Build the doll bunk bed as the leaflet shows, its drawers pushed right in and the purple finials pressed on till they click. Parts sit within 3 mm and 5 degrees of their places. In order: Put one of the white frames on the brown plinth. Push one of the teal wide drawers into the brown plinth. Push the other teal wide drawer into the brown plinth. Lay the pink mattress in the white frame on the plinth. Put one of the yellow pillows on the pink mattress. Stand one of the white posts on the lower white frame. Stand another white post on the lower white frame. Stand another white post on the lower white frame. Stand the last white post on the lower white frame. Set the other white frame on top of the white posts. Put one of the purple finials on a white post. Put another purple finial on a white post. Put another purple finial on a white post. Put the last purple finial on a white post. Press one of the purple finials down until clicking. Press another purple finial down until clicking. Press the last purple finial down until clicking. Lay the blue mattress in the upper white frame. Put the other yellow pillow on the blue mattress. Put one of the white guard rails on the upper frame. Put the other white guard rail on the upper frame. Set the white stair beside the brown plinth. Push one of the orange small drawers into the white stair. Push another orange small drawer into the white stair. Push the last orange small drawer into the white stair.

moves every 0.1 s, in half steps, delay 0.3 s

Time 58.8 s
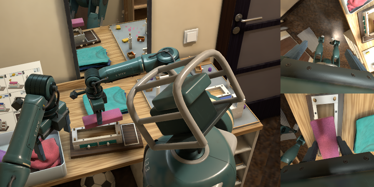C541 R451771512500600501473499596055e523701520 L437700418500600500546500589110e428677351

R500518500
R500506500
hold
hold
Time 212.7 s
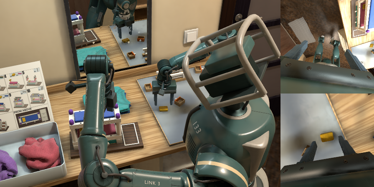C541 R529796562499600501400499497061e596708566 L471700439500600500529500596110e474677371

R500524500
R501518502
R500510500
hold
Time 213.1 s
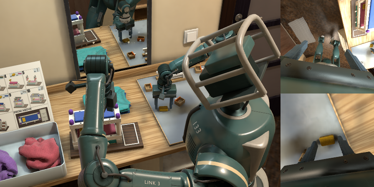C541 R529802562498600501400499497060e594709567 L471700439500600500529500596110e474677371

hold
hold
R500500500502500499472
hold
R500500500500500500500
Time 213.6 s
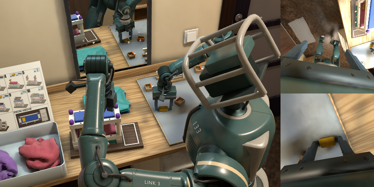C541 R529804562498600501400498497060e594709567 L471700439500600500529500596110e474677371

hold
hold
hold
R500490500
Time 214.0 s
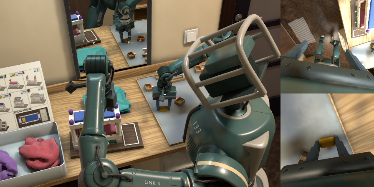C541 R529804562499600501400499497043e593709567 L471700439500600500529500596110e474677371

R502470499
R502456499
R500454500
R499466498
R500484500
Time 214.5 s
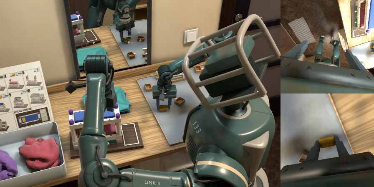C541 R529799562498600501400498497043e596708566 L471700439500600500529500596110e474677371

hold
hold
hold
R472486495500510500500
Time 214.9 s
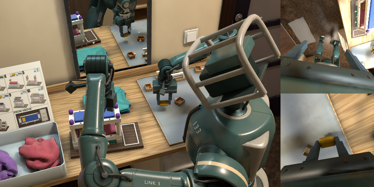C541 R529794562499600501400499497043e598707566 L471700439500600500529500596110e474677371

R444472491500520500500
R420462486500528500500e434506513
R409456485500534500500e420500509
R403452484500536500500
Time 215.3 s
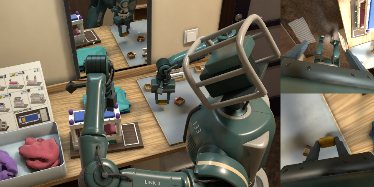C541 R523791561499600501400499504043e593708567 L471700439500600500529500596110e474677371

R404452481500536500500
R402452478500536500500
R401450476500538500500
R404450470501538502500
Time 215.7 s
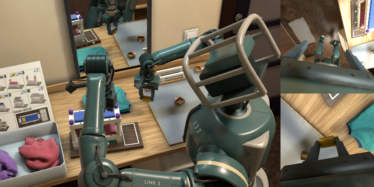C541 R503781557499600501405499530043e575708568 L471700439500600500529500596110e474677371

R406452461501538502500e411484477
R410452455501538502500
R413452448500536500500
R419454443500536500500
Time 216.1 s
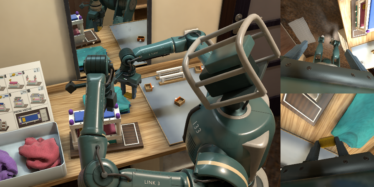C541 R485772552500600501415499552043e561708565 L471700439500600500529500596110e474677371

R424454435501538502500
R428456431501536502500
R429456428500536500500
R428458426500536500500
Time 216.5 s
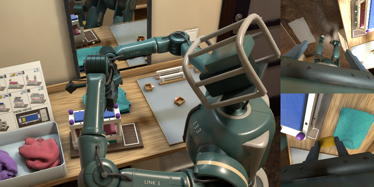C541 R465760538500600502436499577043e537703555 L471700439500600500529500596110e474677371

R429458425501536502500
R430464427501536502500
R435478431501536502500
R450510445499530503500
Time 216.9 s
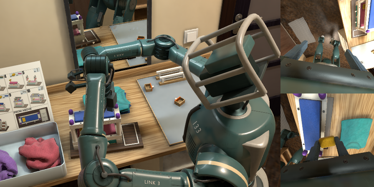C541 R449751522501600502459499591043e521699541 L471700439500600500529500596110e474677371

R467538466499522503500
R483546487500514500500
R495536496
R500518500
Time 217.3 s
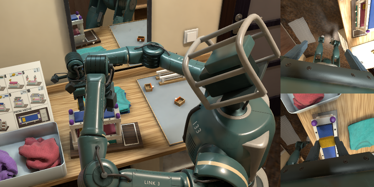C541 R438752510500600501480499598043e512699527 L471700438500600500529500596110e474677371

R501506502
hold
hold
R500510500
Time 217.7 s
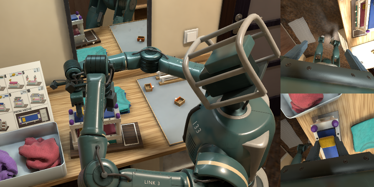C541 R438756510500600502483499598043e511702526 L471700439500600500529500596110e474677371

R500518500
R498520501
R497514499
R499508498
hold
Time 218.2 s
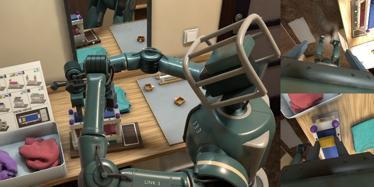C541 R438759510501600501482499598043e511703526 L471700439500600500529500596110e474677371

hold
hold
R500504500500500500514
R500504500500500500509
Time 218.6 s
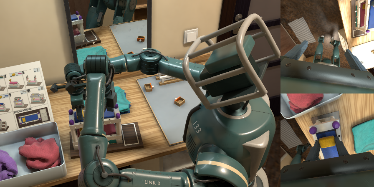C541 R437760509500600502482499598043e511703525 L471700439500600500529500596110e474677371

hold
hold
R502486503
R504466507
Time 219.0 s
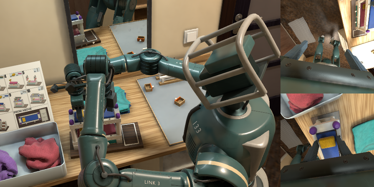C541 R437761509501600502482499598052e511704525 L471700439500600500529500596110e474677371

R518462524
R541476548500498500500
R560494572
R567506581498498501500
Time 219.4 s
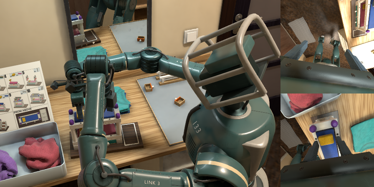C541 R439755512500600502482498598052e512701528 L471700438500600500529500596110e474677371

R569512580497496499500e569498576
R570514582499496498500e571498568
R569512580
R570512582500498500500
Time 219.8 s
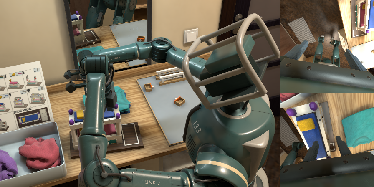C541 R453756528500600501480499598052e526701546 L471700439501600500529500596110e474678371

R568514583
R567512581501498497500
R569510580501498497500
R570510582500498500500
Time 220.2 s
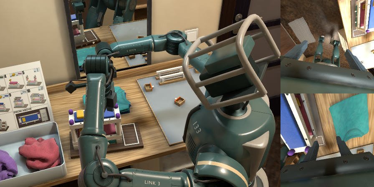C541 R467758546500600501479499598052e542702558 L471700439500600500529500596110e474677371

R570512582500496500500
R569514580
R568514579500498500500
R569512580500498500500
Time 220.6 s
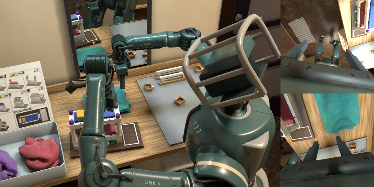C541 R483761563500600501476499597052e558703565 L471700439501600500529500596110e474677371

R569510580
R569512580500498500500
R570514582500496500500
R570512582
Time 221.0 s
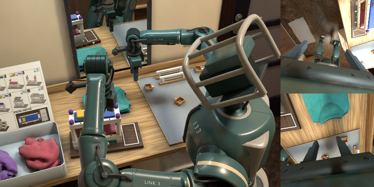C541 R497763581500600501475499597052e571705567 L471700439501600500529500596110e474677371

R569510580502498499500
R569512580502498499500
R570512582
R572512581500498500500
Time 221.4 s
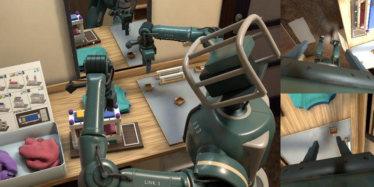C541 R512766598500600501473499596052e581706568 L471700439500600500529500596110e474677371

R570516578
R565520573500498500500
R555534563502496499500
R539552549
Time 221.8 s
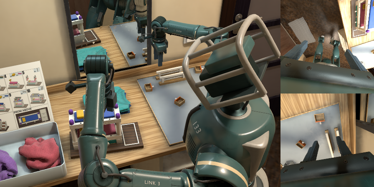C541 R528769615500600501471499596052e585706568 L471700439500600500529500596110e474677371

R522560531e474510503
R510552513
R502532503
hold
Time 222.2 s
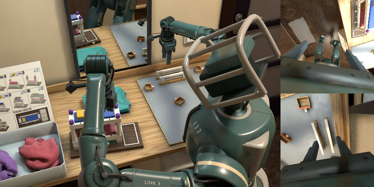C541 R537779626500600501470499595052e581709568 L471700439500600500529500596110e474678371

hold
hold
R498518501500500500474
R498538501
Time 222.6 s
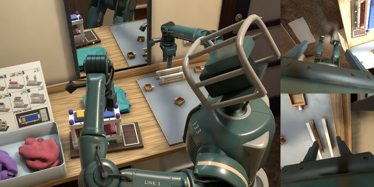C541 R537783627500600502470499595052e580709568 L471700439500600500529500596110e474678371

R498544501
R498538501
R500530500
R500524500
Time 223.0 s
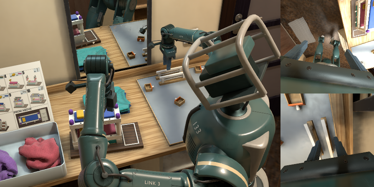C541 R537788627500600502470499595034e578711568 L471700439500600500529500596110e474678371

R500514500
hold
hold
hold
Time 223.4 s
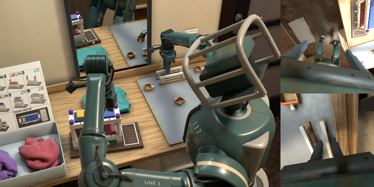C541 R537795627500600502470499595026e575714567 L471700439500600500529500596110e474678371

R500500500500502500474
hold
hold
hold
hold
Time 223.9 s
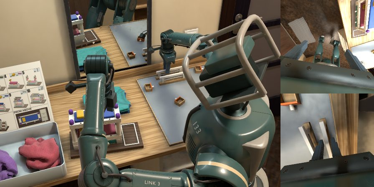C541 R537795627500600502470499596017e575714567 L471700439500600500529500596110e474678371

hold
R500494500
R500484500
R500474500
R500464500
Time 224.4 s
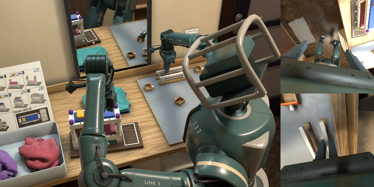C541 R537794627500600502470499596009e575714567 L471700439500600500529500596110e474678371

R502462499
R500462500
R500472500
R500486500
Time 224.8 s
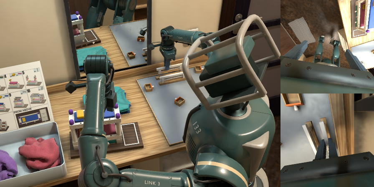C541 R537787627500600502470498596009e578711568 L471700439500600500529500596110e474678371

hold
hold
hold
R487480485
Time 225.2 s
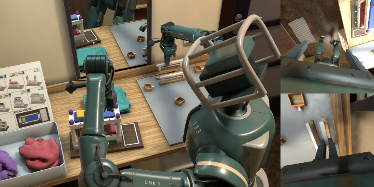C541 R537784627500600502470499596009e579710568 L471700439500600500529500596110e474678371

R469458467
R450454445500502500500
R436464428
R432472421497502499500
R429474421498504501500
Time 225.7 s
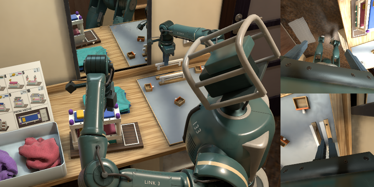C541 R533778622500600502471498596009e583708568 L471700439500600500529500596110e474678371

R426474418
R427474417500502500500
R430474418499502498500e466490501
R428472419499504498500e458490499
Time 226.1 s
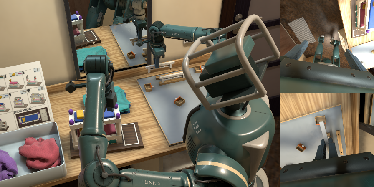C541 R517772605500600502473498596009e581706568 L471700439500600500529500596110e474678371

R428474419e455492498
R430476418500502500500e450494494
R430474418498502501500e449492492
R429472416498504501500e438488489
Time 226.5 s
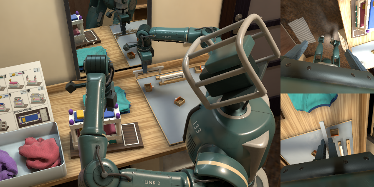C541 R504767590501600502475499597009e575705568 L471700439500600500529500596110e474677371

R430472418
R428474419500502500500
R427474417500502500500
R427474417500502500500
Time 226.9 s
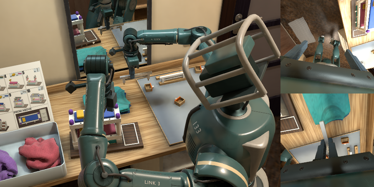C541 R487760570501600501477499597009e560702565 L471700439500600500529500596110e474677371

R428474419500504500500
R430474418
R428474419501502502500
R428474419501502502500
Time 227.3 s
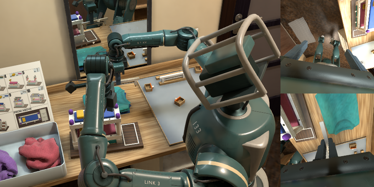C541 R472755552501600501479499598009e544700559 L471700439500600500529500596110e474677371

R429476421498504501500
R430480422
R441494433501502502500
R453508446
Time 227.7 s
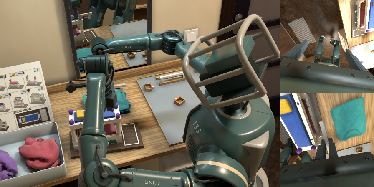C541 R456749534501600501481499598009e528698547 L471700439500600500529500596110e474677371

R474520471
R492526491
R500518500
hold
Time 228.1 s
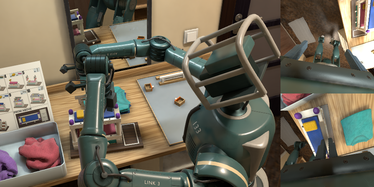C541 R445749521500600501483499598009e518698536 L471700438500600500529500596110e474677371

hold
R502508496
R505514497
R503516498
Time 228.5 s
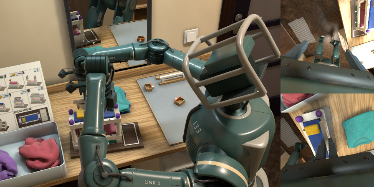C541 R444752521500600501483499598009e518699537 L471700439500600500529500596110e474677371

R500514500499502498500
R500514500
R500512500500500500500
R500510500
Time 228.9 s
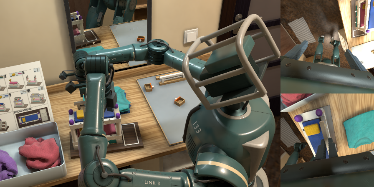C541 R445754520500600502483499598009e518700537 L471700439500600500529500596110e474677371

R502510499
R502508499
hold
hold
